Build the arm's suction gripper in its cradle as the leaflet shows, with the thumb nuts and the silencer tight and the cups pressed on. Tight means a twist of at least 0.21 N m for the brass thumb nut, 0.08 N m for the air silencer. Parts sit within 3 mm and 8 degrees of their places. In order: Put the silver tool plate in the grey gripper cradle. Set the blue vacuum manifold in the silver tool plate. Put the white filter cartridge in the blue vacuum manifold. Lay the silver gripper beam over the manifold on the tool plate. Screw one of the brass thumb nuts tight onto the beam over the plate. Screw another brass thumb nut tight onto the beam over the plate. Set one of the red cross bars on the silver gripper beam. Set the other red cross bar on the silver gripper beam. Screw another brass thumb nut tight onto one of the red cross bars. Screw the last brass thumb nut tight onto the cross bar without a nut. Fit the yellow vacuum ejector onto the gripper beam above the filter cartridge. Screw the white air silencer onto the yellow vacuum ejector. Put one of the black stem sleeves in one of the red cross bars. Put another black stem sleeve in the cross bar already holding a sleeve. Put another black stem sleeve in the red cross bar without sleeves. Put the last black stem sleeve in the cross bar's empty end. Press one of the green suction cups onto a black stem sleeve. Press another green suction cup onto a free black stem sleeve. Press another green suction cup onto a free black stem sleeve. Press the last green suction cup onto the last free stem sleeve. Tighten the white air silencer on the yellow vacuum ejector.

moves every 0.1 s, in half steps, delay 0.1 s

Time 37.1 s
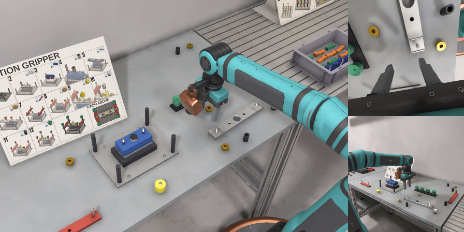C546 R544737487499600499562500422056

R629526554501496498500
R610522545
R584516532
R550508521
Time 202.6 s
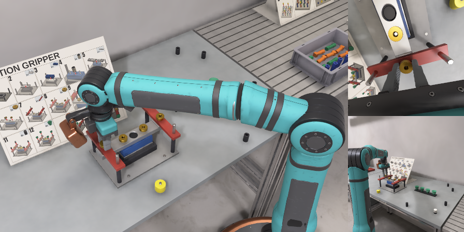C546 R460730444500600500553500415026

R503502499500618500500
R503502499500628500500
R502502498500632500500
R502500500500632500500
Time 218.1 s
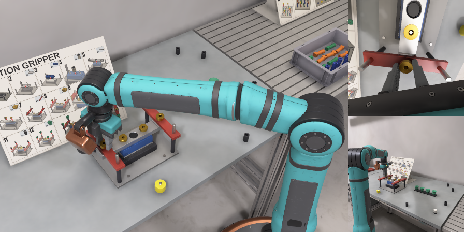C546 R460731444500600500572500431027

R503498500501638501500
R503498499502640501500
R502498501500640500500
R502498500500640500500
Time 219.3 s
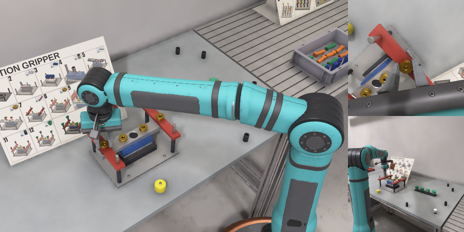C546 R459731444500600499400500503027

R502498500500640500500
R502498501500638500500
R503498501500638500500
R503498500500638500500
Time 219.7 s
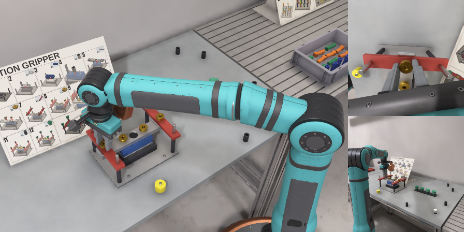C546 R459731444500600500426500567027

R503498500500640500500
R503498499500632500500
R504498501500596500500
hold
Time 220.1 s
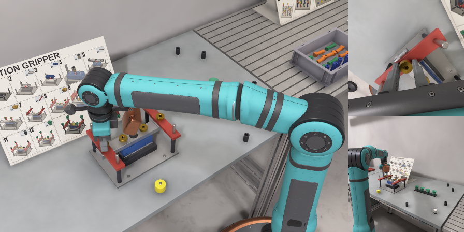C546 R459731444500600500495500600027

hold
hold
hold
hold
R504498500500500500510
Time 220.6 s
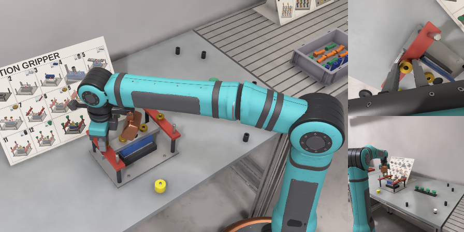C546 R459731444500600500509500600027

R504498500500500500507
hold
R502496500
R502496500500474500500
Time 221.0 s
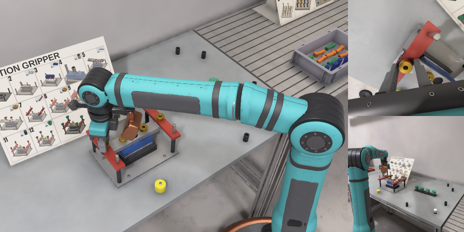C546 R460731444500600500509500600034

R502496500500432500500
R502498500500394500500
R502498498500372500500
R502498498500364500500
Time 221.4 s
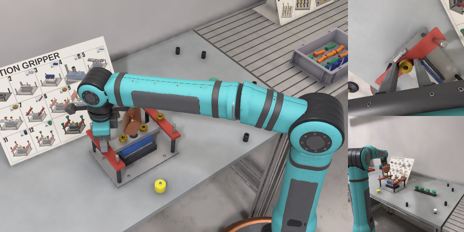C546 R460731444500600500480500598034

R503496499500360500500
R503496499500360500500
R503496500501360501500
R503498501501362502500
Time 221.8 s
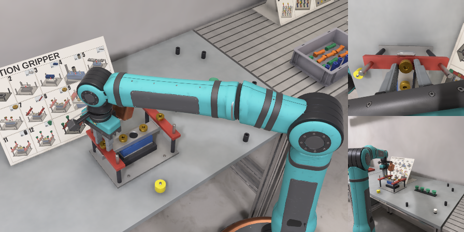C546 R459731444501600499411501545034

R504498500501362502500
R504498499500360500500
R504496500500360500500
R502496499500360500500
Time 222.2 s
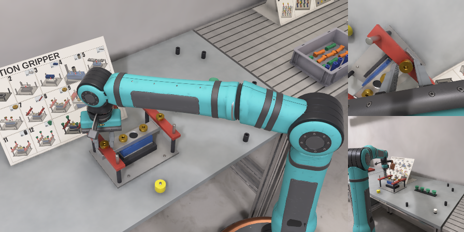C546 R460731444501600500403500477034

R503496499500362500500
R503498500500362500500
R503498500499362501500
R503498501498360501500
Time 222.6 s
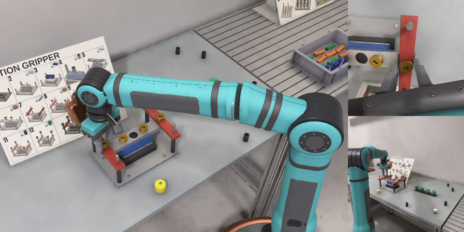C546 R460731444501600500458501409034

R502498499501360502500
R502496500500360502500
R502496500500362500500
R502496501500362500500
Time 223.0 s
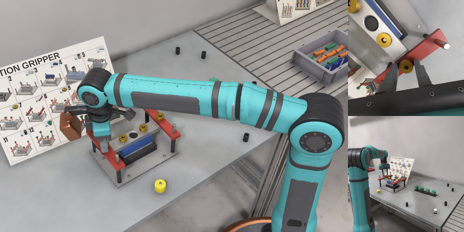C546 R459731444500600501527501404034

R503498499500362500500
R503498500500360500500
R504498499500360500500
R502498499500360500500
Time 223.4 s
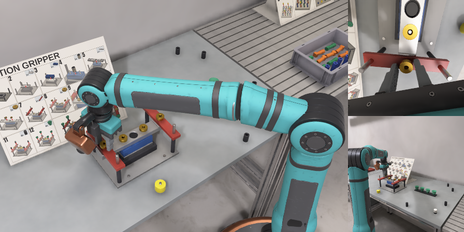C546 R460731444500600500592501461034

R502498499500362500500
R502496500500362500500
R502496500500362500500
R503496499500384500500
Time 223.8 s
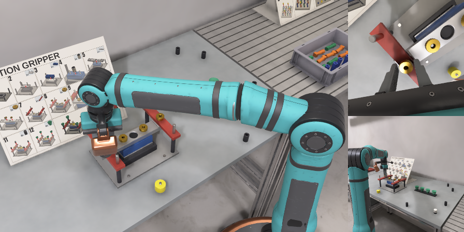C546 R459731444499600500592501539034

R503498499501426498500
hold
hold
hold
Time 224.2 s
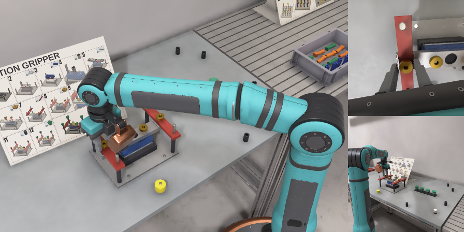C546 R459731444500600500568500573034

hold
R503496500500502500481
hold
hold
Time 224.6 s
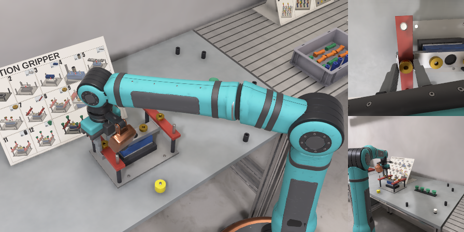C546 R459731444500600500568500574028

hold
R503496500499506501500
R503498500499544501500
R503498500500588500500
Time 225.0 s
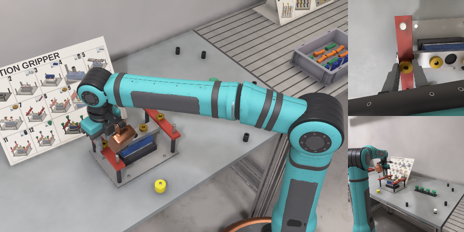C546 R459731444500600500572500569027

R503498500500620500500
R503498500500634500500
R503498499500638500500
R502498500500640502500
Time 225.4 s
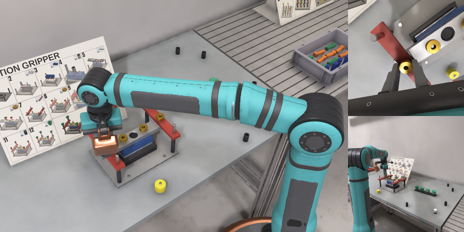C546 R459731444500600500600500504027

R502498500500640502500
R502498500500638500500
R502498499500638500500
R503498501501638502500
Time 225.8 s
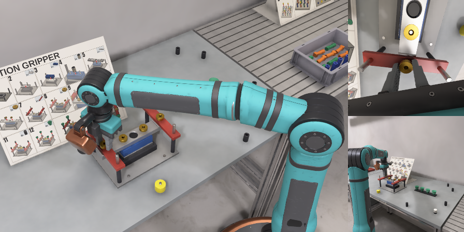C546 R460731444500600500572500431027

R503498500501640501500
R503498499500640500500
R502498501500640500500
R502498500500638500500
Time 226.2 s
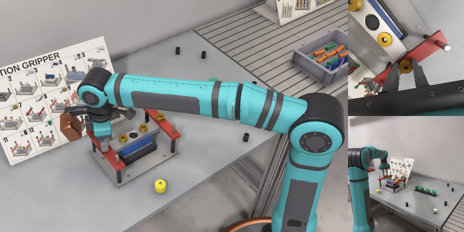C546 R460731444500600500500500400027

R502498500500638500500
R502498500500640500500
R503498501500640500500
R503498501500640500500
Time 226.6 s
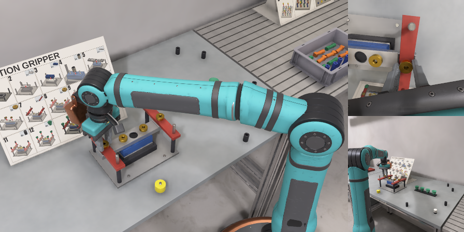C546 R460731444500600500428500430027

R503498500500638500500
R502498501500640500500
R502498501500640500500
R502498500500640500500
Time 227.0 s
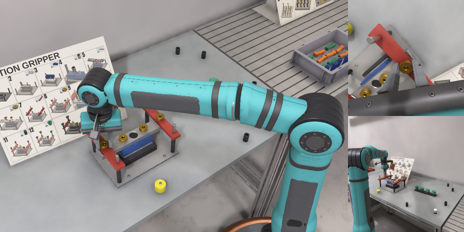C546 R459731444500600500400500504027

R502498500500638500500
R502498501500638500500
R503498501500638500500
R503498500500640500500
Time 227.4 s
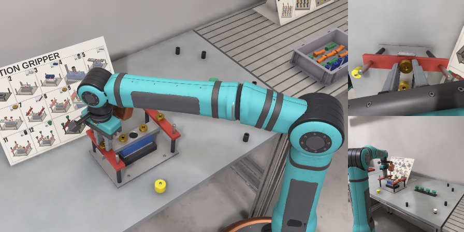C546 R459731444500600500433500574027

R503498500500640500500
R503498499500632500500
R504498501500594500500
R504496501500552500500
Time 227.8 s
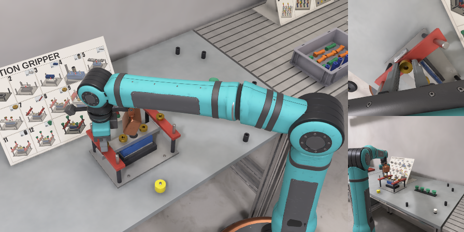C546 R459731444500600500495500600027

hold
hold
hold
hold
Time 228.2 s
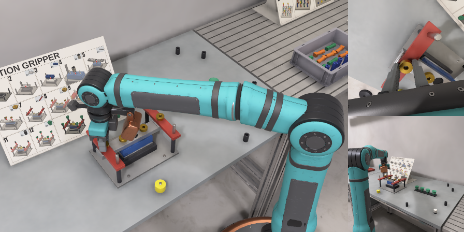C546 R459731444500600500509500600027

R504496500500498500510
R504496500500498500507
hold
R502498500
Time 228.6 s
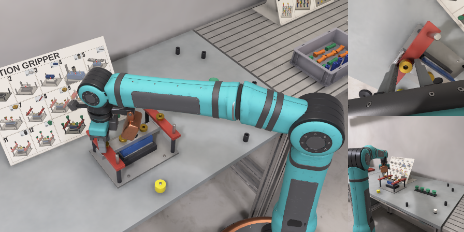C546 R460731444500600500509500600034

R502498500500476500500
R502498500500434500500
R502498500500394500500
R502498500500372500500
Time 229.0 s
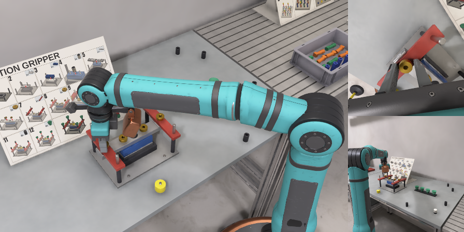C546 R460731444500600500480500598034

R502498498500364500500
R503496499500362500500
R503496499500362500500
R503496500500362500500
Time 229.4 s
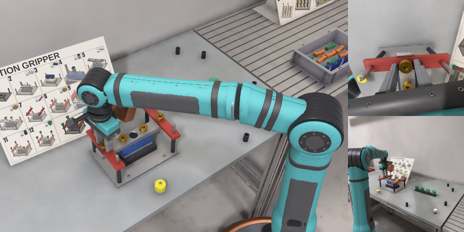C546 R459731444501600500416501555034

R503498501501362502500
R504498499501362502500
R504498499500362502500
R504496500500362500500
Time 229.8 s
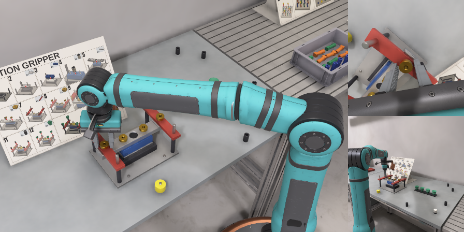C546 R460731444500600500401500488034

R502496500500360500500
R503496499500360500500
R503498500500362500500
R503498500500362500500
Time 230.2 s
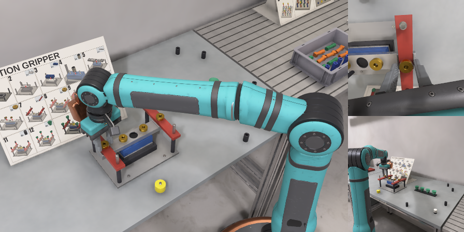C546 R459731444501600500440501420034

R503498501500362500500
R502498499500362500500
R502496500498362500500
R502496500498362500500
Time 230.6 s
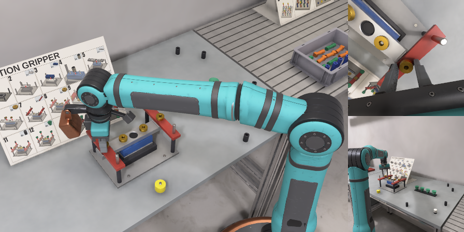C546 R459731444500600501525501403034

R502496500500362500500
R503498499500362500500
R504498498500362500500
R504498499500362500500
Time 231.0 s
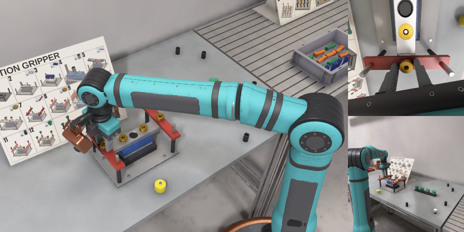C546 R459731444500600501587500450034

R503498501500362500500
R502496499500360500500
R502496500500360500500
R502496500500362500500
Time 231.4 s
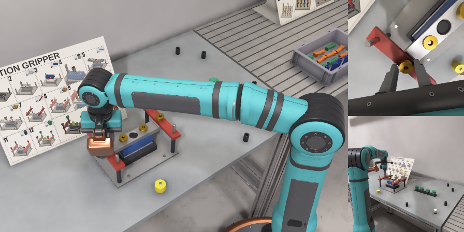C546 R459731444500600500596500528034

R502498499500386500500
R503498499500428500500
hold
hold
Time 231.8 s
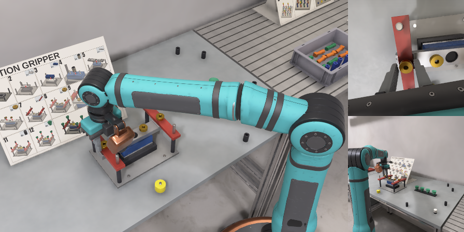C546 R459731444499600500570501571034

hold
hold
R503498500500500500481
hold
hold
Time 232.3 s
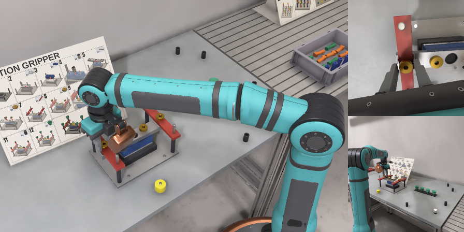C546 R459731444500600500570500572027

hold
R503498500500508500500
R503498500500544500500
R503498500500588500500
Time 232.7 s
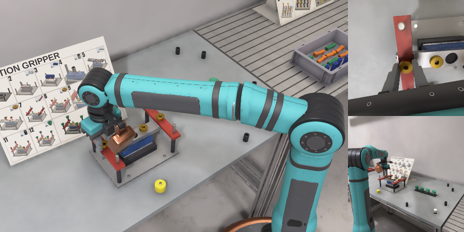C546 R459731444500600500574500567026

R503498500500620500500
R503498499500634500500
R503498499500636500500
R502498500500638500500
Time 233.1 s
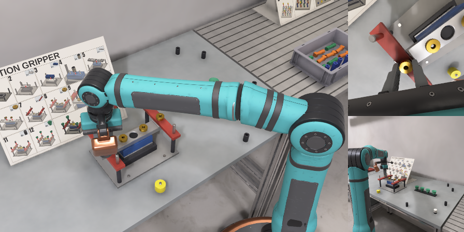C546 R459731444500600500600500501026

R502498500500638500500
R502498500500638500500
R503498501500638500500
R503498501500638500500
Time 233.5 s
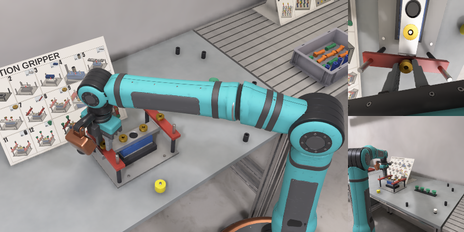C546 R460731444500600501578500437026

R503498500499640501500
R503498499499640502500
R502498501500638500500
R502498500500638500500
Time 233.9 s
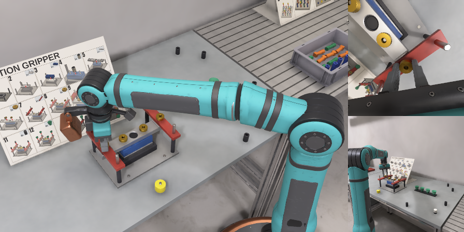C546 R460732444500600500499500400026

R502498500500638500500
R502498500500638500500
R503498501500638500500
R503498500500638500500
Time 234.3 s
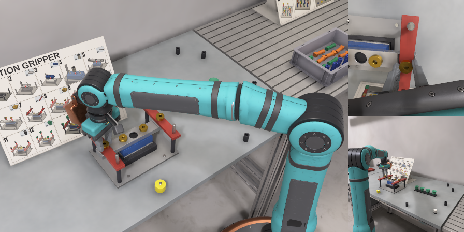C546 R460732444501600500435500424026

R503498500500640500500
R503498499500640500500
R502498501500638500500
R502498500500638500500
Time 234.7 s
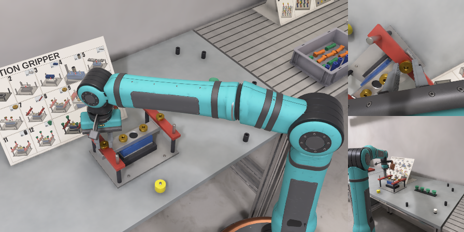C546 R459732444500600500400500494026

R502498500500638500500
R502498501500638500500
R503498501500638500500
R503498500500640500500
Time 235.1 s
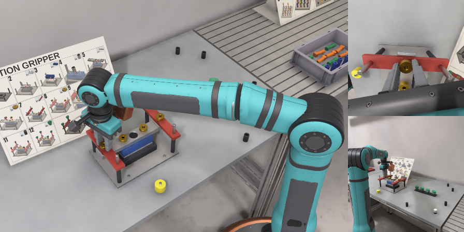C546 R459732444500600500426500567026

R503498500500640500500
R503498499500634500500
R502498501500596500500
R502496500500554500500
